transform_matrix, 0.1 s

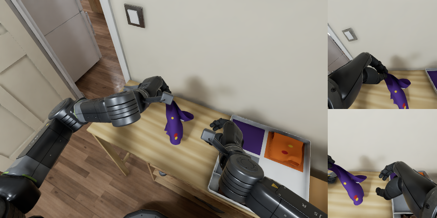R 484 -102 1095, 25 56 -79, 96 -26 11, 29, tips 15 25 124, 23 69 125, 6 69 125, -10 40 66, -21 39 60. L 515 70 1145, 39 -25 -89, -87 -42 -26, 0, tips 15 -41 125, 24 -52 126, 7 -49 125, -10 -43 56, -22 -41 51. Base. Camera 182 -123 1613, 50 31 -81, 47 -88 -5
right matrix: 0.145 0.958 0.247 0.484 0.783 -0.264 0.563 -0.102 0.604 0.112 -0.789 1.095; gripper: 0.029; thumb: 0.015 0.025 0.124; index: 0.023 0.069 0.125; middle: 0.006 0.069 0.125; ring: -0.010 0.040 0.066; little: -0.021 0.039 0.060
left matrix: 0.301 -0.871 0.388 0.515 -0.873 -0.415 -0.254 0.070 0.383 -0.262 -0.886 1.145; gripper: 0.000; thumb: 0.015 -0.041 0.125; index: 0.024 -0.052 0.126; middle: 0.007 -0.049 0.125; ring: -0.010 -0.043 0.056; little: -0.022 -0.041 0.051
base: 0.000 0.000 0.000

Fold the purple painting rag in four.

right matrix: 0.180 0.949 0.258 0.482 0.723 -0.306 0.620 -0.106 0.667 0.075 -0.741 1.093; little: -0.021 0.039 0.059
left matrix: 0.385 -0.838 0.388 0.517 -0.855 -0.482 -0.192 0.066 0.348 -0.258 -0.901 1.148; thumb: 0.016 -0.058 0.119; index: 0.021 -0.042 0.122; middle: 0.006 -0.041 0.121; little: -0.021 -0.041 0.051
